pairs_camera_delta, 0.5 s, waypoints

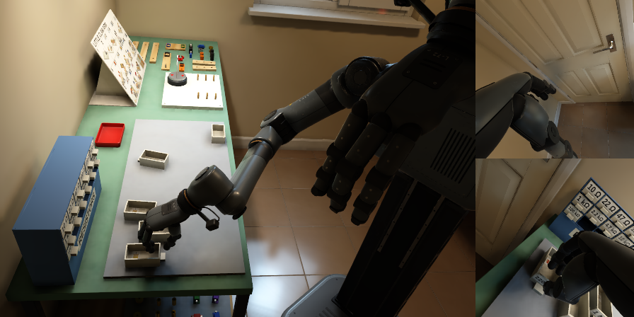R -196 217 922, -20 79 58, -96 -4 -28, 20, tips 17 28 123, 25 66 125, 6 65 125, -13 41 66. L 135 12 390, -10 79 61, 75 -34 57, 96, tips 17 13 122, 29 -106 123, 6 -107 125, -18 -107 121. Camera 812, 11 -79 -61

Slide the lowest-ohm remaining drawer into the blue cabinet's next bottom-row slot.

R: position x=-3 y=+20 z=+15 grip=-17 thumb thumb_x=+0 thumb_y=+6 thumb_z=+0 index index_x=+0 index_y=-9 index_z=+0 middle middle_x=+0 middle_y=-11 middle_z=+0 ring ring_x=+0 ring_y=+0 ring_z=+0 | L: position x=+0 y=+0 z=+0
